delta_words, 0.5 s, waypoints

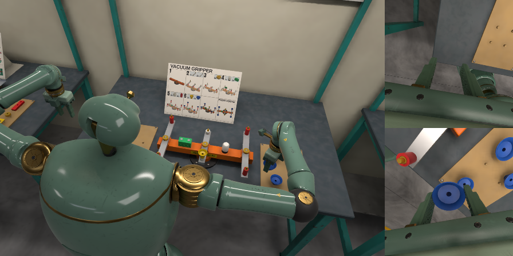R 357 857 611, 1 100 1, 65 -1 76, 54. L -554 777 822, 0 100 0, 98 0 -19, 45. Base. Camera 1019, 2 72 69, 100 -3 0

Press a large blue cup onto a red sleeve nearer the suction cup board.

R left 100 up 28 away 9 tipleft 1 close 11 L right 0 B500500500
